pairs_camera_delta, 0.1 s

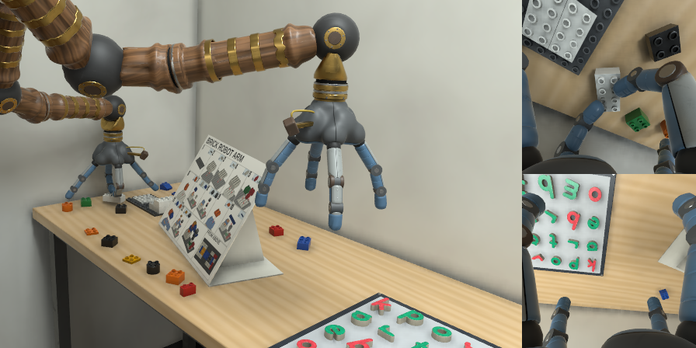R 110 46 933, -5 97 25, -9 -25 96, 195, tips 0 -110 179, 109 0 179, 0 109 179, -109 0 179. L -478 67 1679, -5 97 25, 49 24 -84, 25, tips 0 21 163, 138 0 164, 0 -23 163, -140 0 163. Base. Camera 540, 5 -97 -25

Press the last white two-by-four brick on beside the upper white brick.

R: position x=+0 y=+0 z=+0 thumb thumb_x=+0 thumb_y=+0 thumb_z=+0 | L: position x=-9 y=-17 z=-26 rotation rx=-0.1 ry=-0.1 rz=+0.0 grip=-15 thumb thumb_x=+0 thumb_y=-2 thumb_z=-1 index index_x=+3 index_y=+0 index_z=-2 middle middle_x=+0 middle_y=+2 middle_z=-1 ring ring_x=+2 ring_y=+0 ring_z=+1 | base forward=+0 left=+0 turn_left=+0.0
